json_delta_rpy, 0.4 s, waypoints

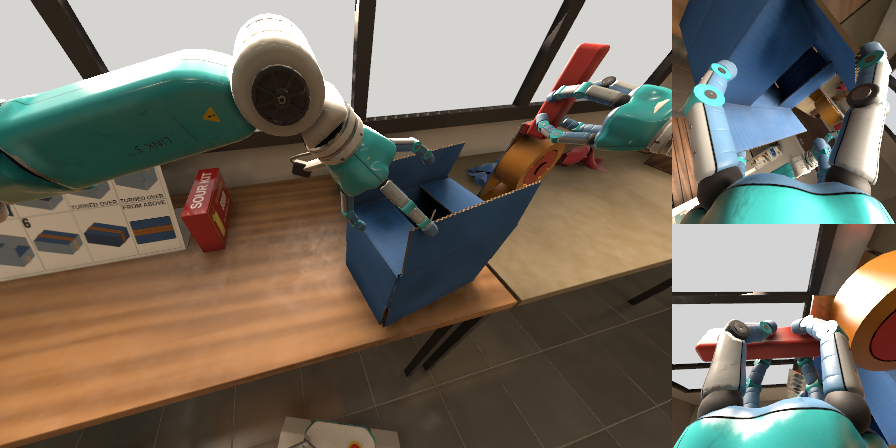R 595 -312 350, 84 54 -7, -42 56 -72, 27, tips 0 -19 123, 20 0 122, 0 21 123, -21 0 122. L 437 -47 269, 34 -58 -74, 86 51 0, 126, tips 0 86 116, 67 0 123, 0 -84 116, -67 0 123. Base. Head 6 44. Camera 158 8 468, 72 8 -69, 10 -99 0

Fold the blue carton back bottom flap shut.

{"right": {"position": {"x": 0.0, "y": 0.2, "z": 1.7}, "rotation": {"roll": -0.2, "pitch": -0.2, "yaw": 0.0}, "grip": 0.10, "thumb": {"thumb_x": -1.0, "thumb_y": 26.1, "thumb_z": -16.2}, "index": {"index_x": -39.0, "index_y": 2.0, "index_z": -33.0}, "middle": {"middle_x": -2.0, "middle_y": -42.0, "middle_z": -40.0}, "ring": {"ring_x": 39.9, "ring_y": 2.0, "ring_z": -32.0}}, "left": {"position": {"x": -0.1, "y": 0.1, "z": -0.4}, "rotation": {"roll": -0.4, "pitch": -0.6, "yaw": 0.0}, "grip": 0.84, "thumb": {"thumb_x": 0.0, "thumb_y": -28.1, "thumb_z": 10.1}, "index": {"index_x": -39.2, "index_y": 0.0, "index_z": 0.3}, "middle": {"middle_x": 0.0, "middle_y": 34.7, "middle_z": 10.3}, "ring": {"ring_x": 39.2, "ring_y": 0.0, "ring_z": 0.3}}, "base": {"forward": -0.5, "left": 0.0, "turn_left": 0.0}}
